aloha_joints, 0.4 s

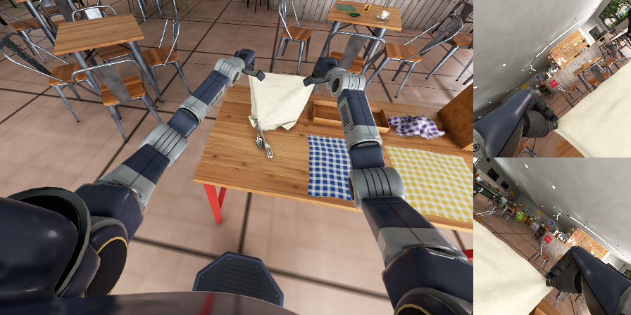R joints 9 65 -27 39 28 -26 -3, 842 -158 265, 60 11 -79, 78 13 61, 0, tips 12 42 126, 17 50 125, 3 51 127, -12 44 120, -28 49 109. L joints 7 69 -42 37 23 -24 17, 843 101 265, 59 -11 -80, -78 14 -60, 0, tips 12 -42 125, 18 -52 126, 3 -50 126, -12 -48 120, -27 -49 109. Torso joints 590. Base. Head 12 54. Camera 107 14 661, 57 12 -82, 20 -98 0
[0.115, 1.206, -0.732, 0.645, 0.394, -0.424, 0.298, 0.00, 0.012, -0.042, 0.125, 0.018, -0.052, 0.126, 0.003, -0.050, 0.126, -0.012, -0.048, 0.120, -0.027, -0.049, 0.109, 0.155, 1.142, -0.478, 0.683, 0.496, -0.458, -0.055, 0.00, 0.012, 0.042, 0.126, 0.017, 0.050, 0.125, 0.003, 0.051, 0.127, -0.012, 0.044, 0.120, -0.028, 0.049, 0.109, 0.590, 0.000, 0.000, 0.000, 0.201, 0.949]

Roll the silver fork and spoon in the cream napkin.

[0.130, 1.233, -0.761, 0.667, 0.399, -0.434, 0.329, 0.00, 0.018, -0.064, 0.116, 0.019, -0.037, 0.120, 0.004, -0.044, 0.122, -0.012, -0.047, 0.121, -0.027, -0.049, 0.109, 0.156, 1.167, -0.472, 0.700, 0.491, -0.481, -0.045, 0.00, 0.017, 0.067, 0.116, 0.019, 0.036, 0.120, 0.005, 0.041, 0.122, -0.012, 0.045, 0.121, -0.028, 0.050, 0.109, 0.589, 0.000, 0.000, 0.000, 0.199, 0.949]
